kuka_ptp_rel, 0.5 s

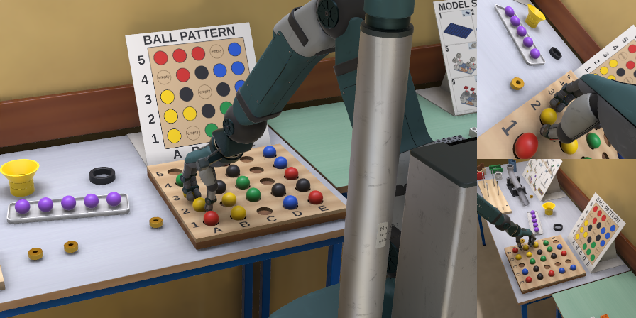R joints -10 21 122 -1 0, 568 108 807, 3 1 -100, 98 18 3, 36, tips 15 22 125, 24 74 125, 6 73 125. Torso joints 485. Base. Camera -686 645 1570, 80 -40 -44, -44 -90 1

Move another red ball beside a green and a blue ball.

PTP_REL {A1 -1.16, A2 -7.82, A3 7.10, A4 0.67, A5 -0.11}
GRIP(40.0)
SET_thumb({thumb_x 0.0, thumb_y 1.1, thumb_z 0.0})
SET_index({index_x 0.0, index_y -1.5, index_z 0.0})
